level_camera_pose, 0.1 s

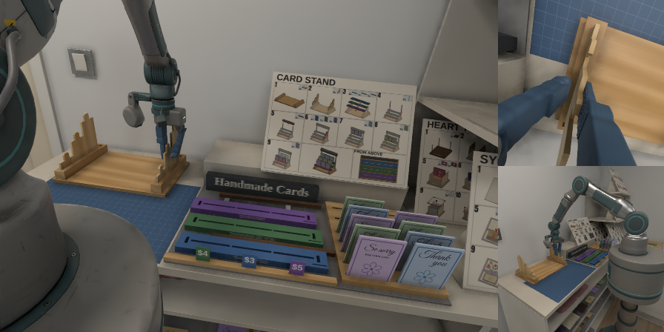R -227 383 807, 1 100 0, -99 1 13, 16. Base. Camera 478, 4 45 89, 100 -8 0
R443596452501600500401501513016 B500500500

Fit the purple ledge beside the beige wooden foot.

R443592452
